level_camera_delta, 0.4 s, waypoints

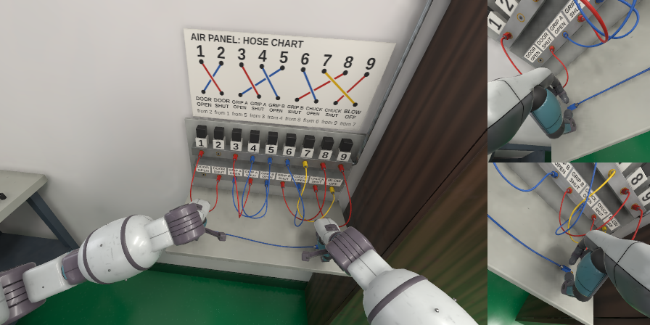R 294 685 411, 17 98 8, 7 -9 99, 10, tips 24 37 133, 26 80 136, 8 54 93. L -131 683 473, -16 98 10, -7 9 -99, 8, tips 24 -38 133, 26 -77 136, 9 -55 92. Base. Camera 708, 3 63 78, 100 -4 0

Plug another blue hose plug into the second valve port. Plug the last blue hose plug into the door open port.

R492518510498499500493t501505498i502493497m500500496 L510522514498500500498t500499500i500500500m500500501 B500500500
